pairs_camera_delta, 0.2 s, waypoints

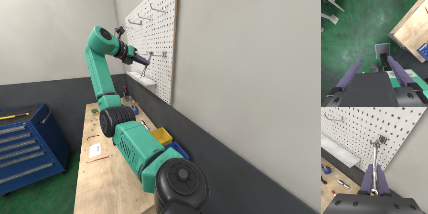R -77 -232 563, 57 0 82, 82 8 -57, 13. L -375 172 -124, 0 88 47, 27 -45 85, 80. Camera 702, 0 -88 -47

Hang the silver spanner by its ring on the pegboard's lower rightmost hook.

R: position x=+5 y=+13 z=+18 rotation rx=+6.9 ry=+12.2 rz=-5.1 grip=-13 | L: position x=-1 y=+1 z=+0
